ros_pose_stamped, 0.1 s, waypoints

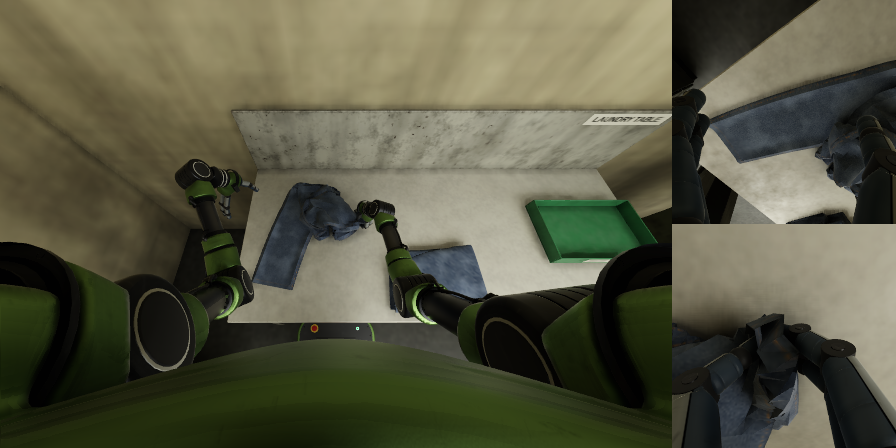R 581 -124 41, 2 1 -100, -82 -57 -2, 3, tips 0 -23 144, 12 -4 144, -12 0 145. L 572 369 243, 0 1 -100, 79 -61 -1, 126, tips 0 75 145, 12 -74 147, -12 -74 147. Base. Head 0 63. Camera 98 1 984, 45 0 -89, 0 -100 0
right_pose: {position: {x: 0.5807, y: -0.1244, z: 0.0407}, orientation: {x: -0.886, y: 0.463, z: -0.007, w: 0.010}}
right_gripper: {position: 0.0034}
right_thumb: {thumb_x: 0.0000, thumb_y: -0.0228, thumb_z: 0.1441}
right_index: {index_x: 0.0115, index_y: -0.0045, index_z: 0.1444}
right_middle: {middle_x: -0.0115, middle_y: -0.0001, middle_z: 0.1450}
left_pose: {position: {x: 0.5718, y: 0.3688, z: 0.2427}, orientation: {x: -0.898, y: -0.439, z: 0.000, w: 0.003}}
left_gripper: {position: 0.1261}
left_thumb: {thumb_x: 0.0000, thumb_y: 0.0752, thumb_z: 0.1454}
left_index: {index_x: 0.0115, index_y: -0.0741, index_z: 0.1465}
left_middle: {middle_x: -0.0115, middle_y: -0.0741, middle_z: 0.1465}
base: {forward: 0.0000, left: 0.0000, turn_left: 0.000}
head: {pan: 0.001, tilt: 1.099}

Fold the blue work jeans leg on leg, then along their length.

right_pose: {position: {x: 0.5830, y: -0.1388, z: 0.0955}, orientation: {x: -0.888, y: 0.460, z: 0.002, w: 0.000}}
right_gripper: {position: 0.0011}
right_thumb: {thumb_x: 0.0000, thumb_y: -0.0005, thumb_z: 0.1350}
right_index: {index_x: 0.0115, index_y: -0.0191, index_z: 0.1358}
right_middle: {middle_x: -0.0115, middle_y: -0.0157, middle_z: 0.1365}
left_pose: {position: {x: 0.5712, y: 0.3684, z: 0.2430}, orientation: {x: -0.898, y: -0.439, z: 0.000, w: 0.003}}
base: {forward: 0.0003, left: -0.0006, turn_left: 0.002}
head: {pan: 0.008, tilt: 1.098}
